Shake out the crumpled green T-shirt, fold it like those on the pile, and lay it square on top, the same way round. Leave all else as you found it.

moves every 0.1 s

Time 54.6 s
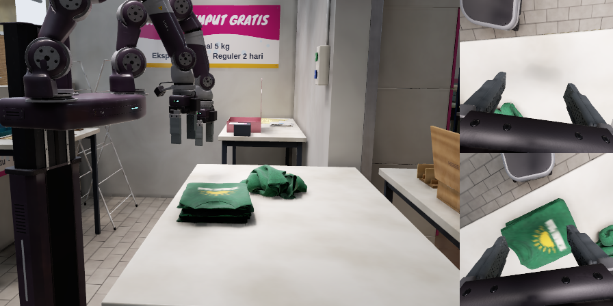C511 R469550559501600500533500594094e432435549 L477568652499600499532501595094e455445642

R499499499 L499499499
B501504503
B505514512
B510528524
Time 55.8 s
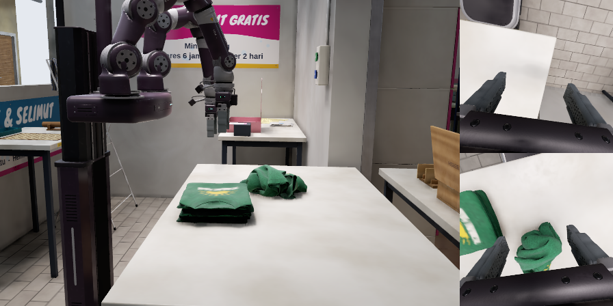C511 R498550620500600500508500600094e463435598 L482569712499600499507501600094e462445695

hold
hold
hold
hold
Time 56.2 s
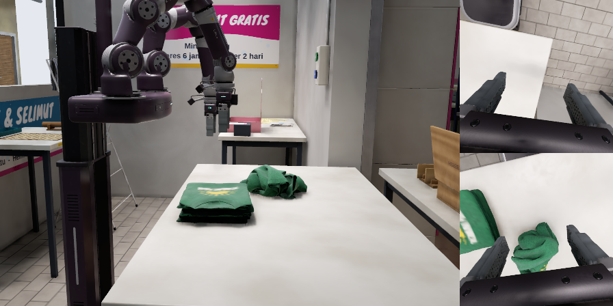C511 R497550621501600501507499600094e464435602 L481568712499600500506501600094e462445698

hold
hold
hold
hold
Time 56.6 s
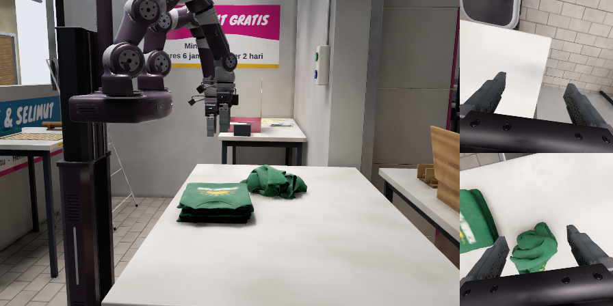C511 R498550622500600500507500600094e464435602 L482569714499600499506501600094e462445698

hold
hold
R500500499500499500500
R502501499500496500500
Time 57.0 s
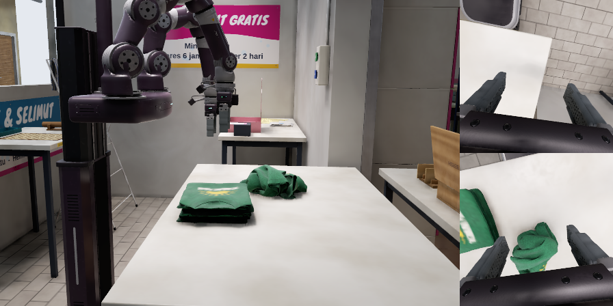C511 R498550621500600500506500600094e465435602 L481568713499600499506501600094e462445698

R506502498500492500494
R510504496500487500500
R513506495500483500496
R514507495500482500500
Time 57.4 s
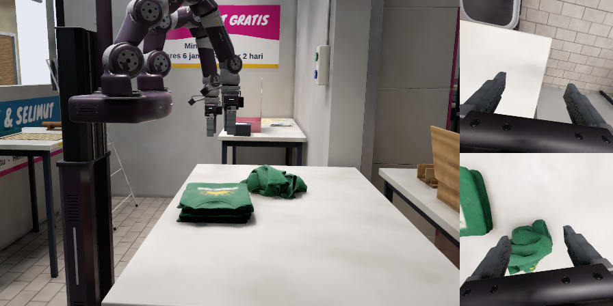C511 R503553620500600500486500599084e468438602 L481568713499600499506501600094e462445698

R515507495501481499496
R515507495501481499500
R514507495500481500495
R515506495500481500500
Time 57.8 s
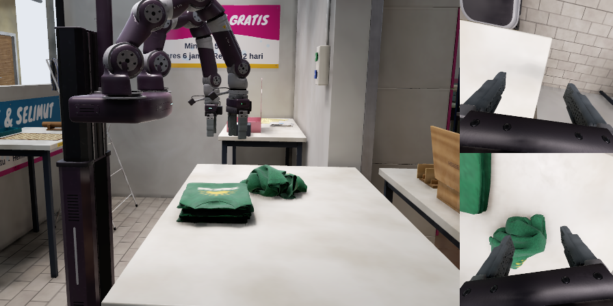C511 R510556619500600500459500591075e473442601 L481568713499600499506501600094e462445698

R515506495500481499496
R515507495500482499500
R514507495500481499496
R514506495500481500500
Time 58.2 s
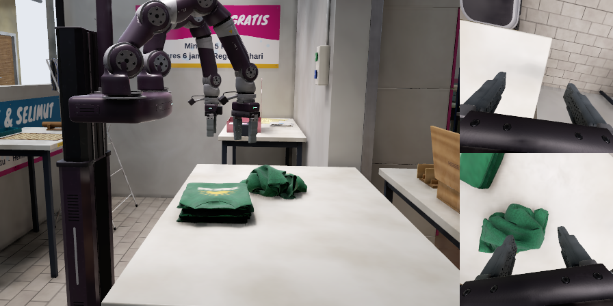C511 R516559617500600500435500576067e477446601 L481568713499600499506501600094e462445698

R514506495500481500496
R515507495500481499500
R515507495501482499496
R515507494501482500500
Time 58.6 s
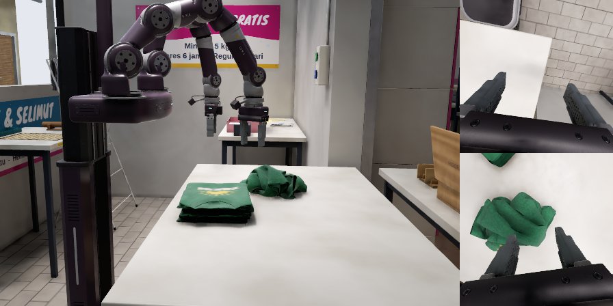C511 R523562615500600501417499556059e482450600 L481568713499600499506501600094e462445698

R515506495500481500496
R515506495500481499500
R514507495500481499496
R514507495500481499500
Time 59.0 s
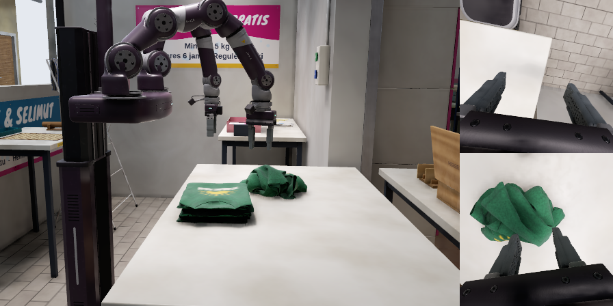C511 R529565613500600500406499534051e486456599 L481568713499600499506501600094e462445698

R515507495500481499495
R515506495500482499500
R515507495500482500496
R515507495501481500500
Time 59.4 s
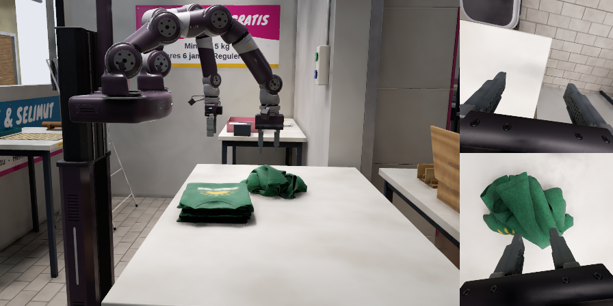C511 R536568612500600500400500507042e489461598 L481568713499600499506501600094e462445698

R514507495501481500496
R514506495500481499500
R515506495500481499496
R515507495500481499500
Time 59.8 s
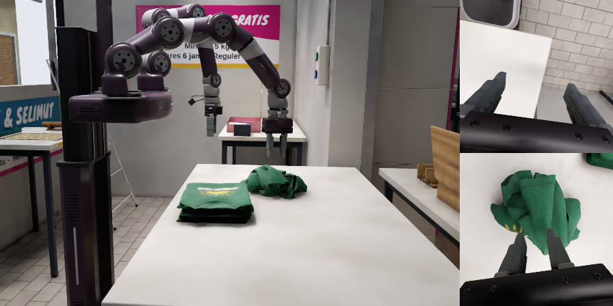C511 R543572610499600500403499475034e493467596 L481568713499600499506501600094e462445698

R514507495500482499500
R512505496500485499500
R508503497501489500500
R504501498
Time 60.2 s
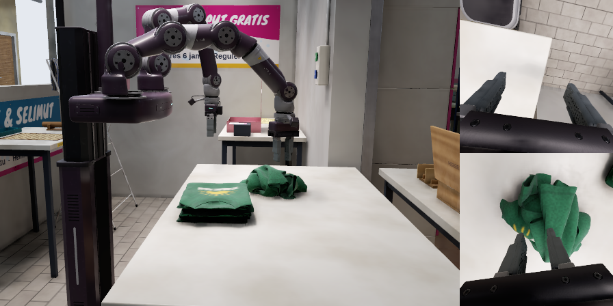C511 R548574608499600500410499456034e495473595 L481568713499600499506501600094e462445698

R500500499500499499497
R499500499500500499497
hold
R499499499
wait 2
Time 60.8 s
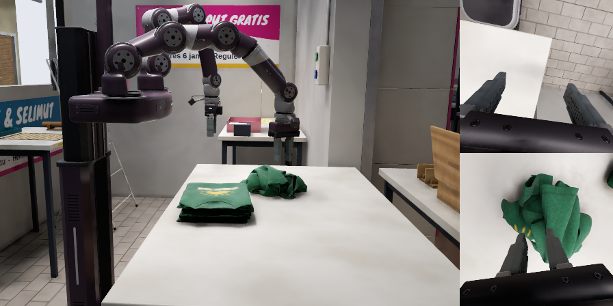C511 R548574608500600500410500456031e495473595 L481568713499600499506501600094e462445698

hold
hold
R498498499
hold
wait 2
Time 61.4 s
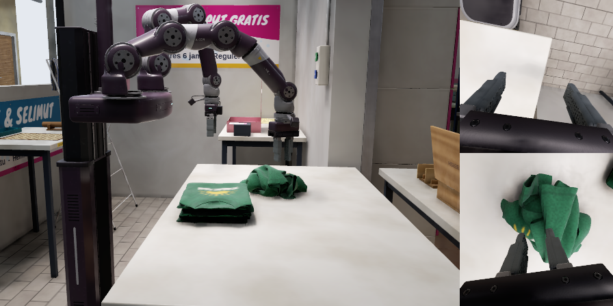C511 R548574608500600500410500456031e495473595 L481568713499600499506501600094e462445698

R499503499
R499508499
R500514500
R501517501
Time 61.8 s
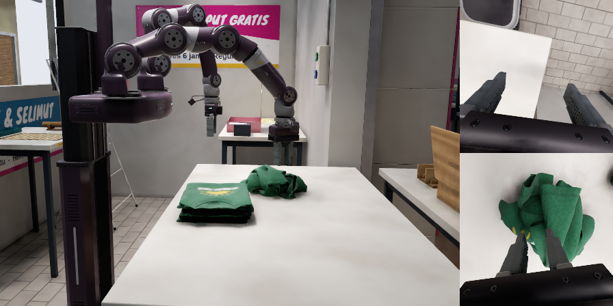C511 R548578608500600500410500456031e496476595 L481568713499600499506501600094e462445698

R500519501
R500519500
R500516500
R500512500
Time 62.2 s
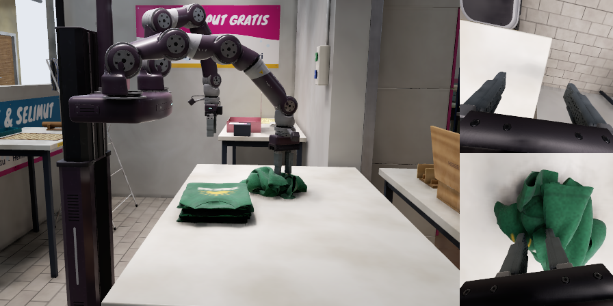C511 R548586609500600500410500456031e497483596 L481568713499600499506501600094e462445698

hold
hold
R499499499499500500500
hold
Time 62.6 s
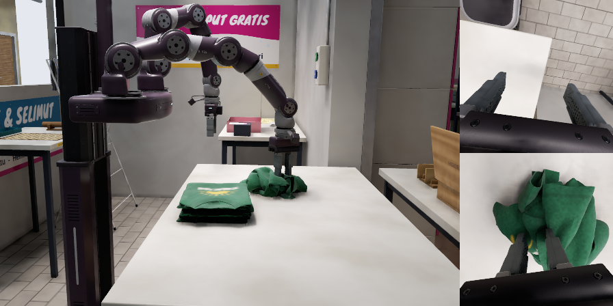C511 R549587609500600499410499456031e497485596 L481568713499600499506501600094e462445698

hold
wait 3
R498500499501500500493
hold
R498501497500500500490
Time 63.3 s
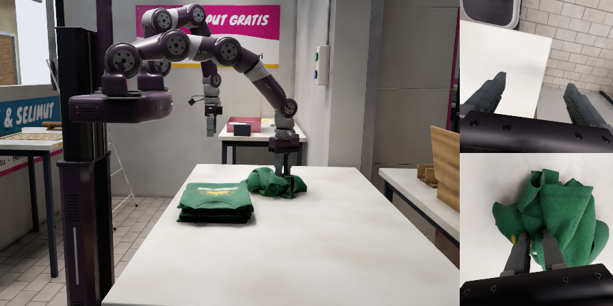C511 R548587609500600500410500456024e497485596 L481568713499600499506501600094e462445698

R497501497500500500490
R496502497500500500493
R495501497500500499493
R495500497
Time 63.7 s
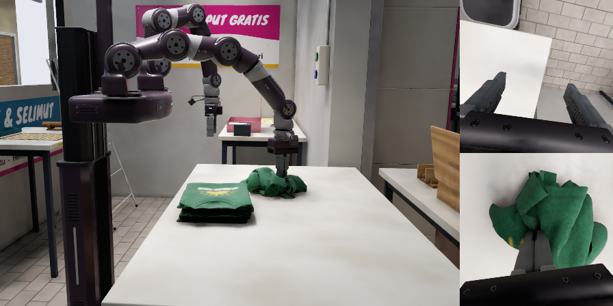C511 R547588608500600500410500456005e497484596 L481568713499600499506501600094e462445698

R496499497
hold
R498500499
hold
R498499499
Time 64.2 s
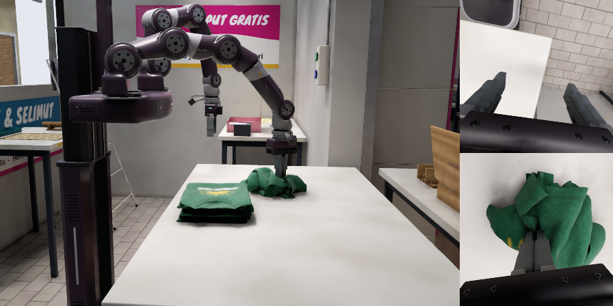C511 R546588608500600500410500456005e497483596 L481568713499600499506501600094e462445698

hold
hold
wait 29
R499493500500503500500
R498485501500507500500
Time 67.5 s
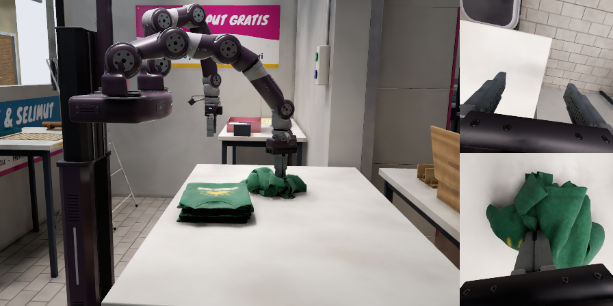C511 R546588608500600500409500458005e497483596 L481568713499600499506501600094e462445698

R497475503500512500500
R496469503500515500500
R497467504500517500500
R496467504500517501500
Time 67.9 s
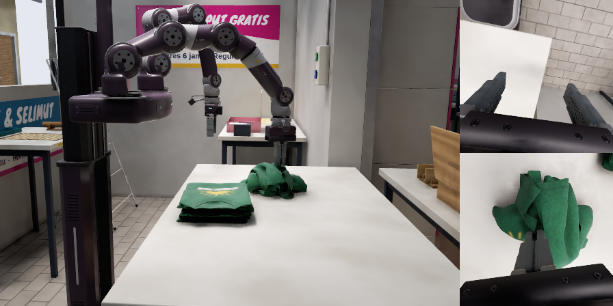C511 R545578609501600500404501473005e495473596 L481568713499600499506501600094e462445698

R496469504500517501500
R496471504500517500500
R495473504500517500500
R494474504500517501500
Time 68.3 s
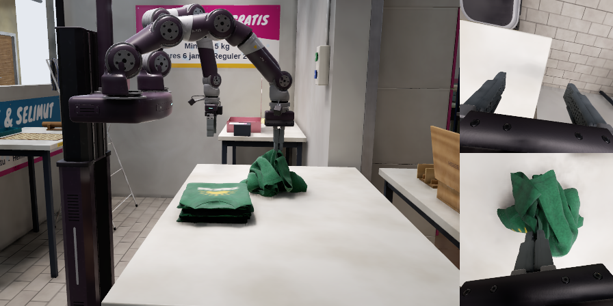C511 R544564611500600500400500501005e491463597 L481568713499600499506501600094e462445698

R494475504500517501500
R494476504500517500500
R494477504500517500500
R493477504500517501500
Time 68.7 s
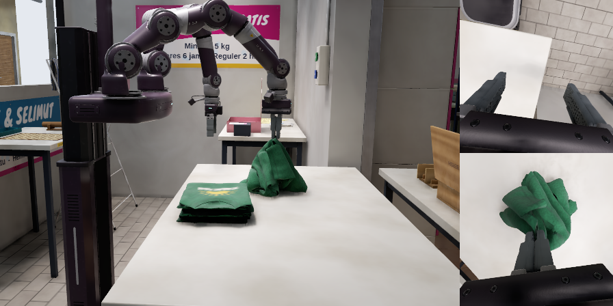C511 R542555613500600500403500523005e488456597 L481568713499600499506501600094e462445698

R493477505500518500500
R493477505500518500500
R493477504500517501495
R493478504500516501500
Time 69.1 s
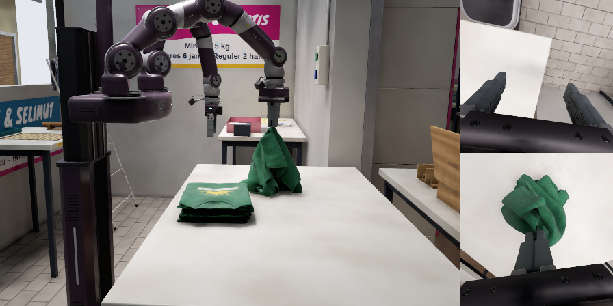C511 R539545616500600500414500550003e484450597 L481568713499600499506501600094e462445698

R494482503500513500500
R496487502500510500500
R497492501
R498497500500502500500
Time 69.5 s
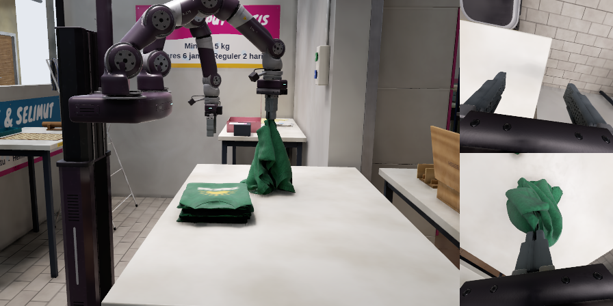C511 R537539617500600500422500562003e481447597 L481568713499600499506501600094e462445698

R499499499
hold
hold
hold
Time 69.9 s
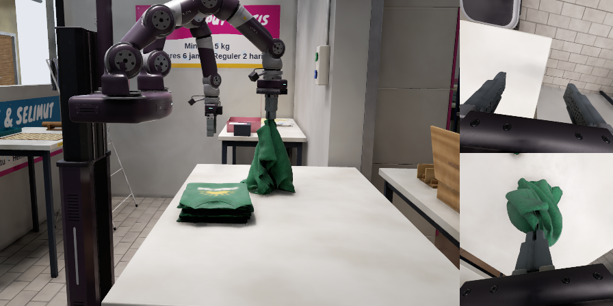C511 R537539617500600500422500563003e481446597 L481568713499600499506501600094e462445698

hold
hold
hold
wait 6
R499496499 L499497499
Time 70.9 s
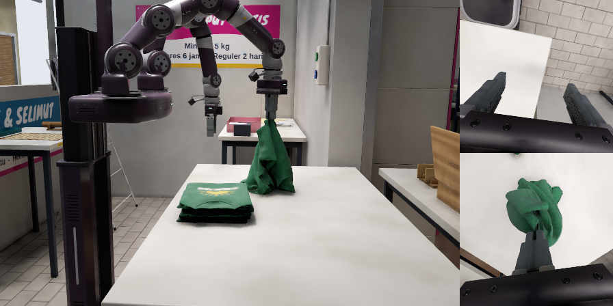C511 R537539617500600500422500563003e481446597 L481568713499600499506501600094e462445698

R499491499e501493500 L499492499e500493500
R499485499e502486500 L499485499e501486501
R499480499e502480500 L499479499e501480501
R498476499e501477500 L499475499e500477500
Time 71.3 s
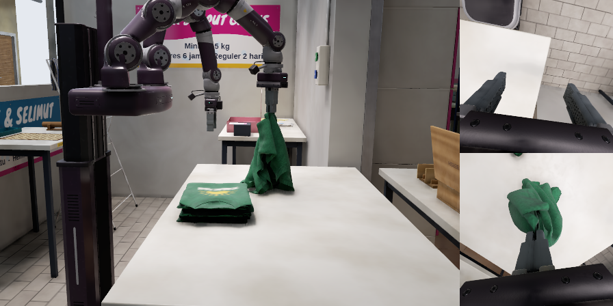C511 R538532617500600500422500563003e481441597 L481562713499600499506501600094e462440698

R499471499e499475500 L499471499e498473498
R499471499e500475499 L499471499e498473499
R498473499e500477500 L499473499e499475500
R498478499e501479500 L499478499e501479501
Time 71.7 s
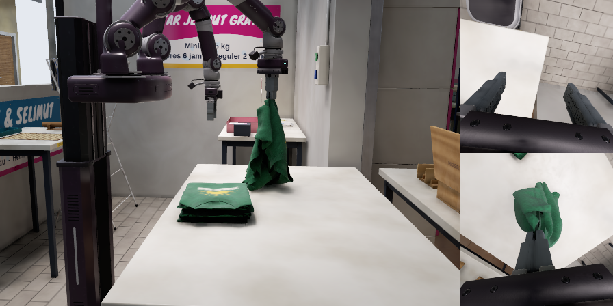C511 R537521617500600500422500563003e481430597 L482550713499600499506501600094e462429698

R499477499e501479500 L499477499e500479500
R499477499e501479500 L499477499e500478500
R499476499e500478500 L498477499e500478500
R498478499e501479500 L498478499e501479501
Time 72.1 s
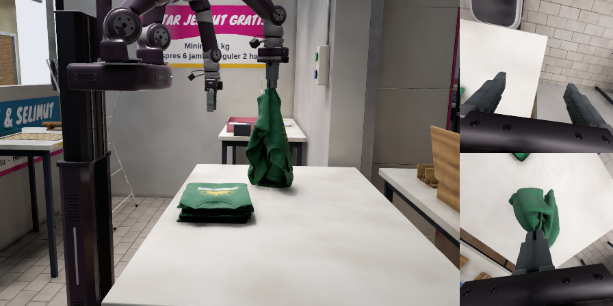C511 R538512617500600500422500563003e481421597 L481541713499600499506501600094e461419697

R498477499e501479500 L499477500e501479501
R499477499e501479500 L499477499e501478500
R499478499e501480500 L499479499e501480500
R499478498e501480500 L499479499e500480500
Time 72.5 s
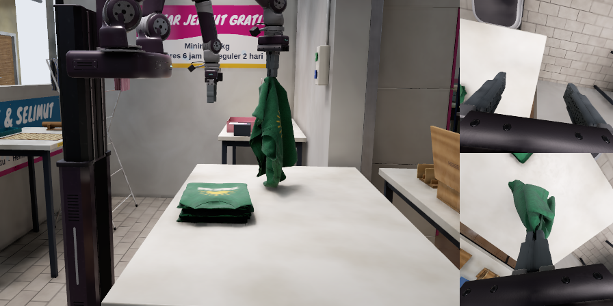C511 R538503617500600500422500563003e481412597 L482532713499600499506501600094e462410698

R498479498e501480500 L499479499e501480500
R498482499e502481500 L499482499e502482502
R498488499e503486501 L498488499e504487503
hold
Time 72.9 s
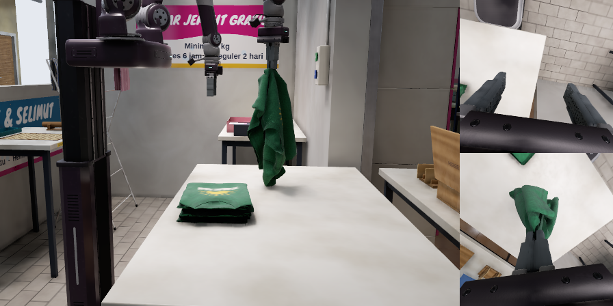C511 R537497617500600500422500563003e481404597 L481526713499600499506501600094e462403698

hold
hold
hold
hold
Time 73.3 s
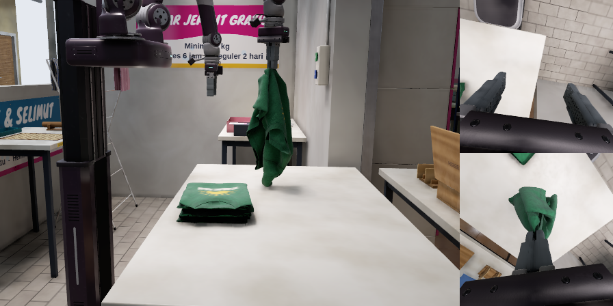C511 R537497617500600500422500563003e481404597 L481526713499600499506501600094e462403698

hold
L499498499
hold
hold
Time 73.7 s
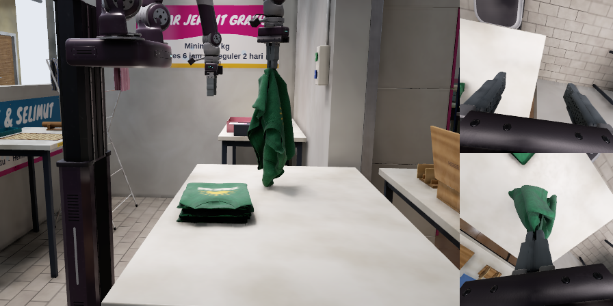C511 R537497617500600500422500563003e481404597 L482526713499600499506501600094e462403698

R498495501501501498500
R497489504502501495500
R495483508504500492500
R493478511505500489500
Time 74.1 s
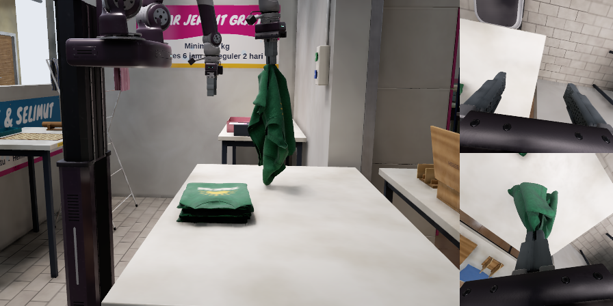C511 R537492620509600504422504563003e477399597 L482526713499600499506501600094e462403698

R493475512505500487500
R493473513505500486500
R493474512505500487500
R494474512505500487500
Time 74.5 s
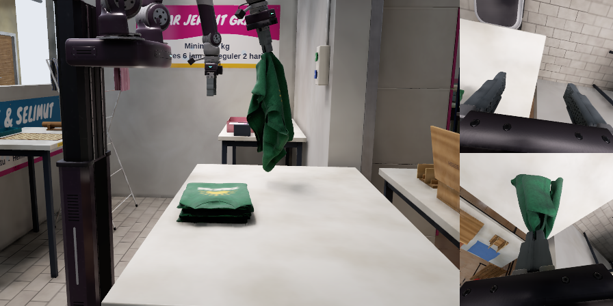C511 R534482625528595511424515564003e466390596 L481526713499600499506501600094e462403698

R494474512505500487500
R494474513506501487500
R494477510505501489500
R495482507503500491500
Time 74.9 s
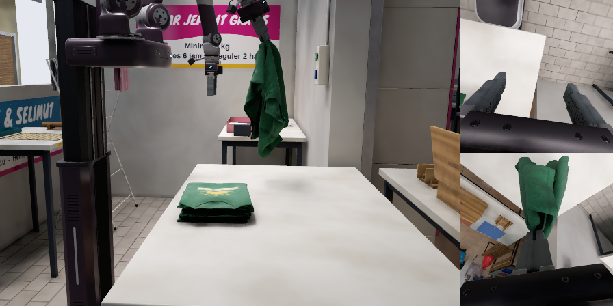C511 R532473630543589517428522565003e456383594 L481526713499600499506501600094e462403698

R497490503
R498496501501500498500
hold
hold
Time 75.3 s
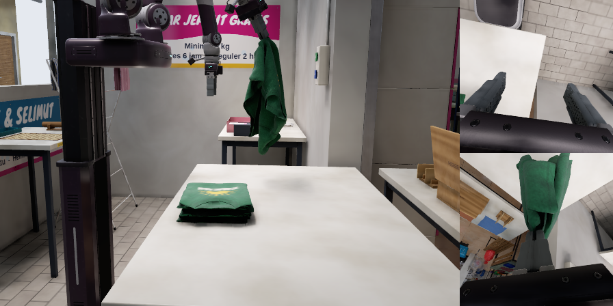C511 R532471632547587518429525566003e454382594 L482526713499600499506501600094e462403698

hold
hold
hold
R498498497
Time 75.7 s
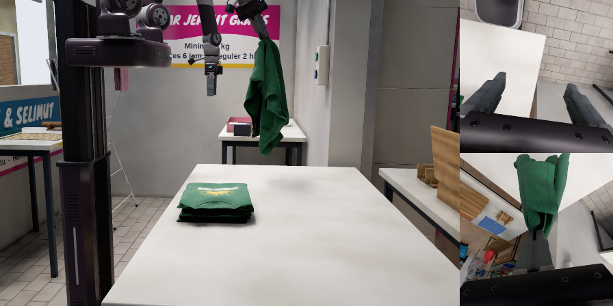C511 R532471631547587518429525566003e454382594 L481526713499600499506501600094e462403698

hold
hold
hold
hold
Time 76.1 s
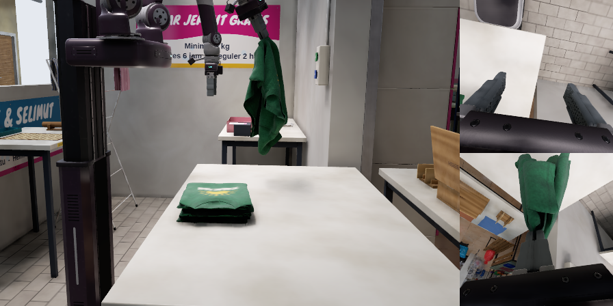C511 R532470631547587518429525566003e454382594 L482526713499600499506501600094e462403698

hold
hold
hold
hold
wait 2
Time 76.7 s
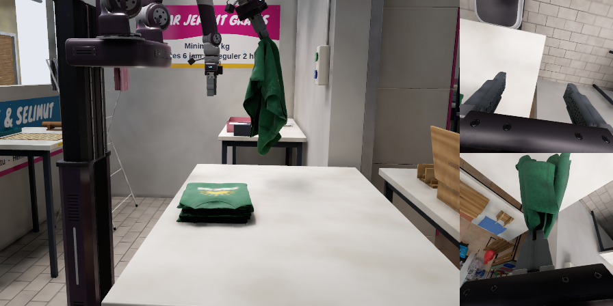C511 R532470631547587518429525566003e454382594 L482526713499600499506501600094e462403698

hold
hold
hold
hold
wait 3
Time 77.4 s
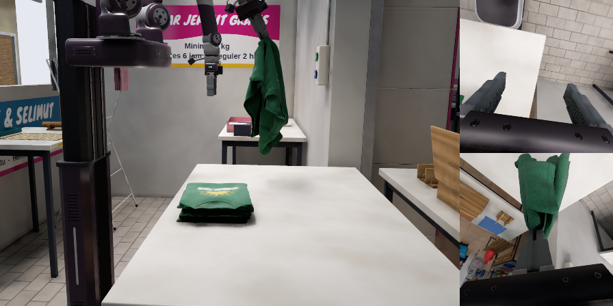C511 R532470631547587518429525566003e454382594 L481526713499600499506501600094e462403698

hold
hold
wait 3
L505504497502501498500
L513510496503502495494
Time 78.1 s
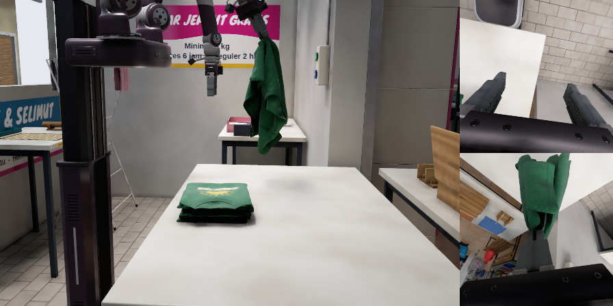C511 R532470631547587518429525566003e454382594 L482527713500600500507500600094e463403698

L521516495505502492500
Re500499500 L527520493506503491496e512520492
L530523490506504489500e516523492
L530522486505504488495e522521494
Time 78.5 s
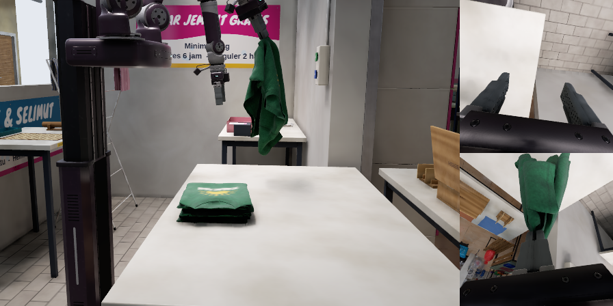C511 R532470631547587518429525566003e454382594 L493535711512599507511491599084e469411696

L529521481504504487500e523521493
L529519478503504486496
L526519475503504485500
L524517473502505485495
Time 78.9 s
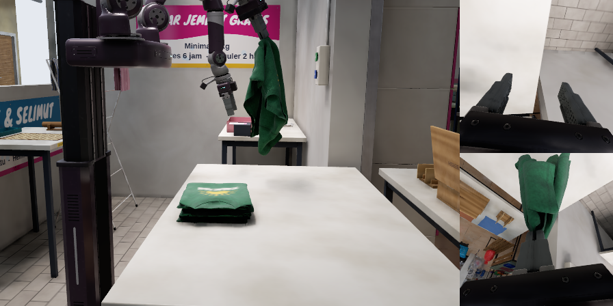C511 R532470631547587518429525566003e454382594 L505545703530595512514484598075e477421692

L522515470500505485500
L520514468499505485496
L516513465498505485500
L513512462496506484495
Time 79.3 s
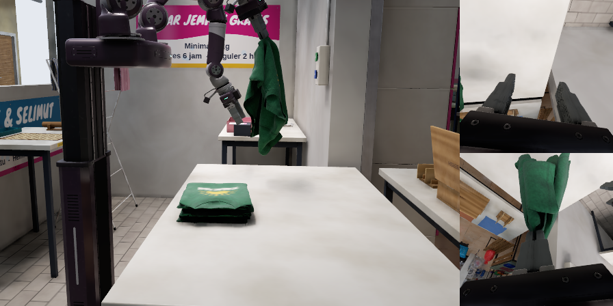C511 R532470631547587518429525566003e454382594 L514551691549587509517481597066e482431685

R499499499 L509509460495506484500
L505507459494506485495
L501505459493506485500
L497503459492506485496
